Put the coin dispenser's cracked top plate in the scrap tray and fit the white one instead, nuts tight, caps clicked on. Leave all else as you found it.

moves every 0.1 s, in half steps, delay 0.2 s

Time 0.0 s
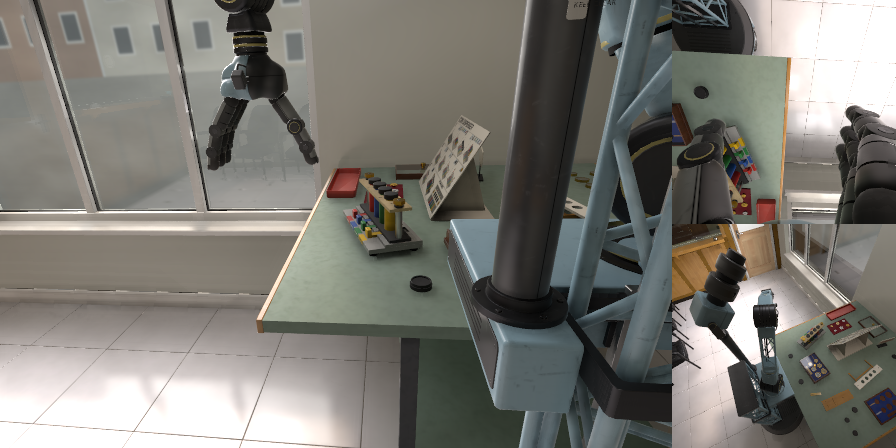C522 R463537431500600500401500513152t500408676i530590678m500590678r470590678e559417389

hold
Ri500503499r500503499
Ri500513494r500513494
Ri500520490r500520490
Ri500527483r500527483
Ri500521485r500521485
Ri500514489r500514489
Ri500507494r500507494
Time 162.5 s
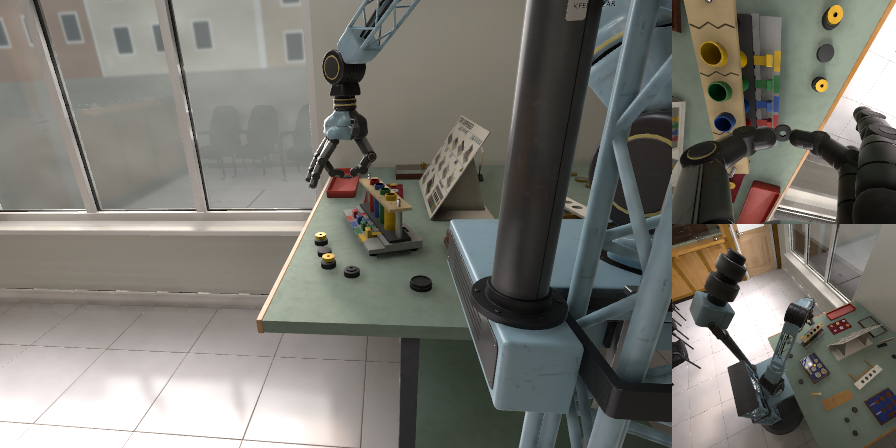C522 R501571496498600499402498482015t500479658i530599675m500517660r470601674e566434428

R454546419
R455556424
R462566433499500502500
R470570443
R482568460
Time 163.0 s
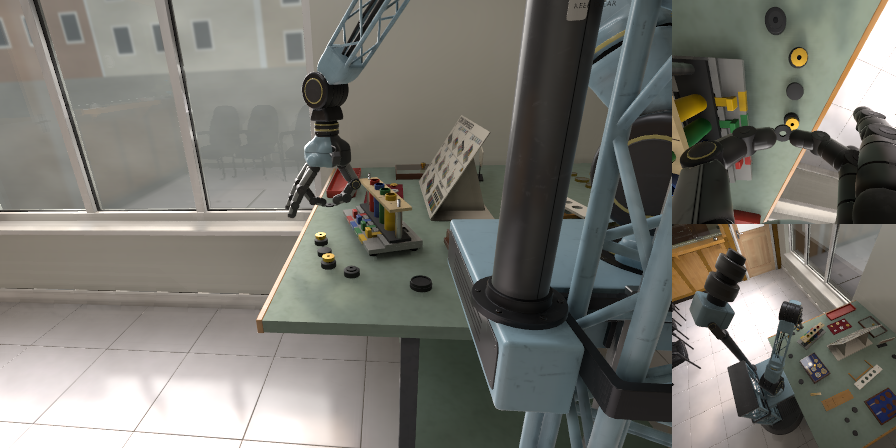C522 R490584477497600499402497482015t500479658i530599675m500517660r470601674e557435425

R491562477
R498546489
R499532494
R499516497
hold
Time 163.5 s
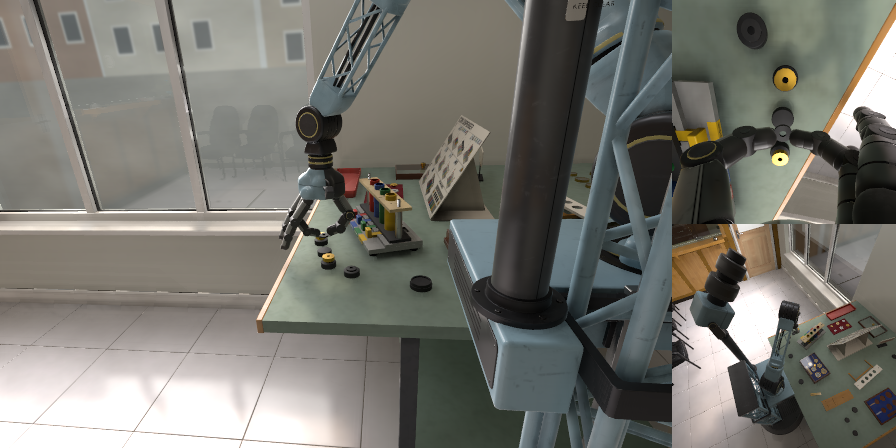C522 R487599471497600499402496482015t500479658i530599675m500517660r470601674e550441429

hold
hold
R502510501
R503522502
R503528502
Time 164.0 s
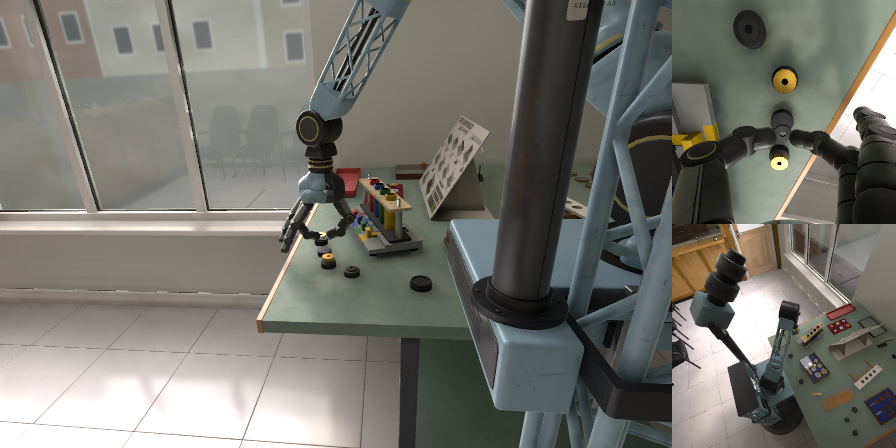C522 R487600471497600499402496482015t500479658i530599675m500517660r470601674e550442429

R502526501
R500522500502500501500
R500514500
R501506498
hold
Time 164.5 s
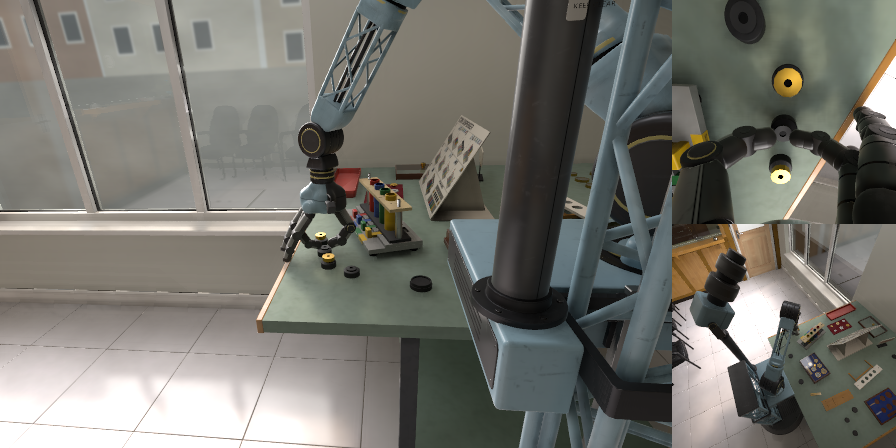C522 R487607471496600499402496482015t500479658i530599675m500517660r470601674e548445432

R500500500
hold
Rt500504498i500499500m500494497r500499500
Rt500501499m500498499r500499500
R500500500500502500500t500499500i500501500m500501500r500501500
Ri500501500r500501500
R500496500500504500500t500498500m500502500
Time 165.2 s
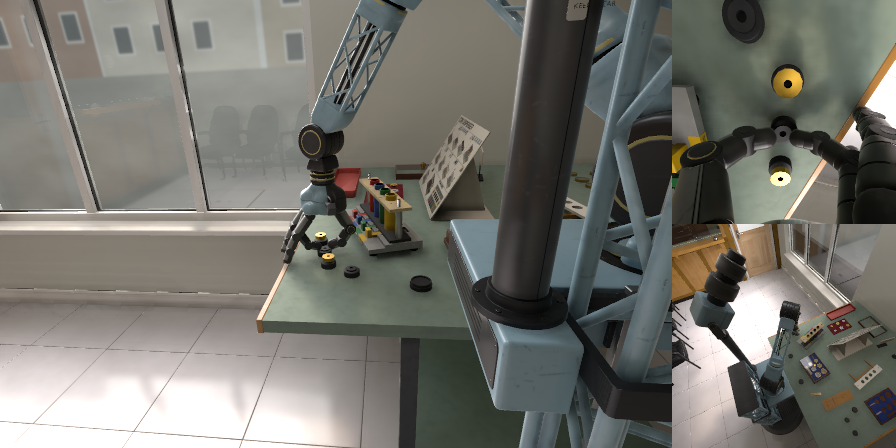C522 R487607471496600499402496482015t500478658i530598675m500517661r470600674e547445432

R501480498t500497500i500509495m500505500r500508495
R503460499t500494500i500514491m500507500r500512492
R506438506t500491500i500514491m500509499r500513492
R513422513t500489501i500513490m500511499r500513491
R525414520t500488503i500513490m500511501r500512491e544458471
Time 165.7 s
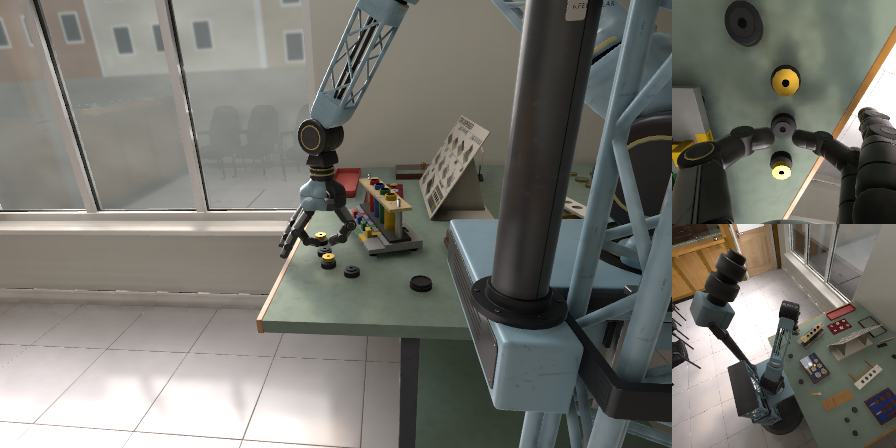C522 R487601471496600500401496484025t500474658i530609669m500523660r470609669e551440429

R537412528498498499500t500493502m500508502e549460472
R545414538i500506495r500505495e553464477
R555418547t500499500e554468482
R563426550r500502498
R567434552
